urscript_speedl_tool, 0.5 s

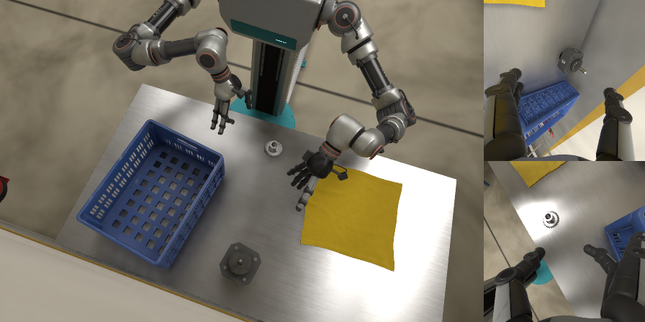R 8 985 590, 37 87 -32, -72 5 -69, 62, tips 0 -41 145, 23 101 131, 0 39 146, -23 101 131. L 181 972 304, -51 64 -58, -5 -69 -72, 126, tips 0 76 145, 23 -74 147, 0 -74 147, -23 -101 131. Base. Camera 1187, 1 92 39, 100 -1 0

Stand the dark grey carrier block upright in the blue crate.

speedl(in_tool([0.036, -0.067, 0.142, -0.13, -0.15, 0.20]), a=5) # right
rq_move(129) # right
set_thumb([0.000, 0.000, 0.000]) # right
set_index([0.000, 0.000, 0.000]) # right
set_middle([0.000, 0.000, 0.000]) # right
set_ring([0.000, 0.000, 0.000]) # right
speedl(in_tool([-0.056, 0.050, 0.203, -0.09, 0.08, -1.11]), a=5) # left
rq_move(0) # left
set_thumb([0.000, 0.000, 0.000]) # left
set_index([0.000, 0.000, 0.000]) # left
set_middle([0.000, 0.000, 0.000]) # left
set_ring([0.000, 0.000, 0.000]) # left
set_base([0.000, 0.000, 0.000])
